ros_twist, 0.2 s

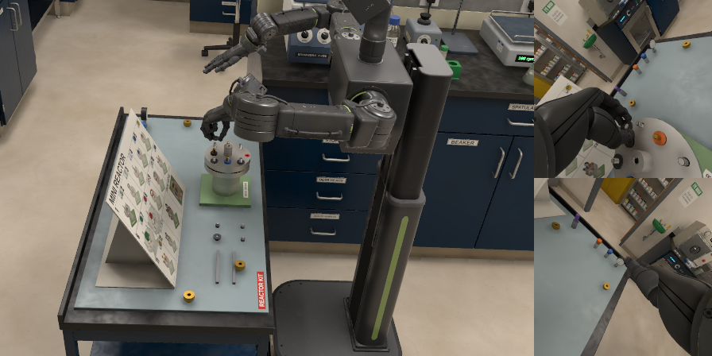R 408 -371 208, 0 -1 -100, 100 1 0, 23, tips 46 87 62, 23 120 82, 4 126 89, -15 122 82, -33 103 72. L 449 -26 189, 0 1 -100, -94 34 0, 13, tips 12 -26 104, 20 -50 106, 4 -52 105, -8 -35 47, -18 -35 43. Base. Camera 452 1534 1146, -8 -82 -57, -100 4 8

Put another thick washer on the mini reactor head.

right_twist: {linear: {x: 0.000, y: 0.000, z: 0.000}, angular: {x: 0.00, y: 0.00, z: 0.00}}
right_gripper: {position: 0.023}
right_thumb: {thumb_x: 0.000, thumb_y: 0.000, thumb_z: 0.000}
right_index: {index_x: 0.000, index_y: 0.000, index_z: 0.000}
right_middle: {middle_x: 0.000, middle_y: 0.000, middle_z: 0.000}
right_ring: {ring_x: 0.000, ring_y: 0.000, ring_z: 0.000}
right_little: {little_x: 0.000, little_y: 0.000, little_z: 0.000}
left_twist: {linear: {x: 0.003, y: -0.020, z: -0.026}, angular: {x: 0.00, y: 0.00, z: 0.00}}
left_gripper: {position: 0.000}
left_thumb: {thumb_x: 0.000, thumb_y: 0.000, thumb_z: 0.000}
left_index: {index_x: 0.000, index_y: 0.000, index_z: 0.000}
left_middle: {middle_x: 0.000, middle_y: 0.000, middle_z: 0.000}
left_ring: {ring_x: 0.000, ring_y: 0.000, ring_z: 0.000}
left_little: {little_x: 0.000, little_y: 0.000, little_z: 0.000}
cmd_vel: {linear: {x: 0.000, y: 0.000}, angular: {z: 0.00}}
